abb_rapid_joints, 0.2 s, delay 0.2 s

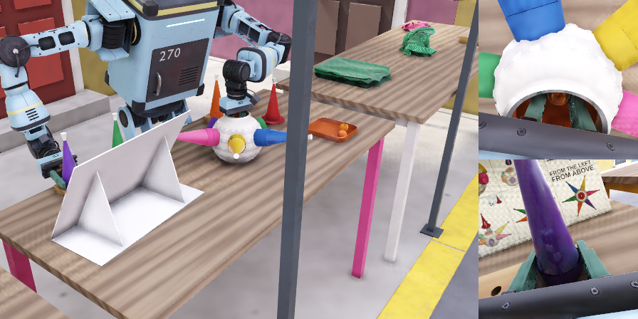R joints 86 96 -143 101 -91 -64 -7, 297 -574 42, 98 0 -20, 0 -100 -2, 56. L joints 95 4 -86 82 -105 91 67, 461 -43 103, 0 1 -100, -18 -98 -1, 31. Torso joints 462. Base. Camera 1599 -1102 797, -65 61 -46, 68 73 0
T_ROB_R: MoveAbsJ [85.8,95.6,-143.0,100.8,-91.0,-64.5,-7.2], vmax, fine, tool0;
T_ROB_R: g_MoveTo 56.5;
T_ROB_L: MoveAbsJ [94.7,4.4,-86.5,82.5,-104.8,91.1,67.3], vmax, fine, tool0;
T_ROB_L: g_MoveTo 31.3;
Set_torso [462.2];
Set_base [0.0,0.0,0.0];

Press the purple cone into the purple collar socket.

T_ROB_R: MoveAbsJ [84.3,96.1,-141.2,101.3,-91.2,-63.6,-7.2], vmax, fine, tool0;
T_ROB_R: g_MoveTo 44.3;
T_ROB_L: MoveAbsJ [93.8,4.4,-87.1,81.9,-105.6,90.1,66.9], vmax, fine, tool0;
T_ROB_L: g_MoveTo 46.3;
Set_base [0.0,-0.2,0.0];
